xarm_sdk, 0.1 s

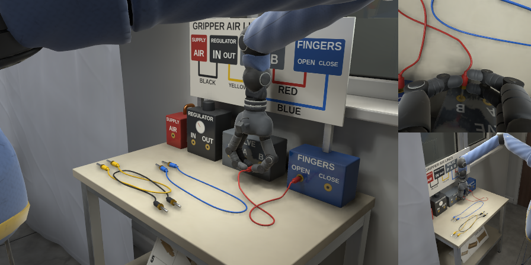R 737 -360 41, -4 2 -100, 27 96 1, 7, tips 0 -15 158, 15 13 160, -15 14 160. Camera -191 -627 447, 87 40 -29, 42 -91 -1
arm.set_servo_cartesian([737.0, -360.0, 40.8, 179.7, -2.6, 164.1])
arm.set_gripper_position(37)
arm.move_thumb(0.0, -15.4, 158.1)
arm.move_index(15.2, 13.3, 159.9)
arm.move_middle(-15.2, 14.1, 160.3)

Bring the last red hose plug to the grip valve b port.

arm.set_servo_cartesian([746.3, -363.8, 40.2, 179.4, -0.1, 164.1])
arm.set_gripper_position(0)
arm.move_thumb(0.0, -7.5, 154.1)
arm.move_index(15.2, 6.5, 156.9)
arm.move_middle(-15.2, 6.3, 157.2)
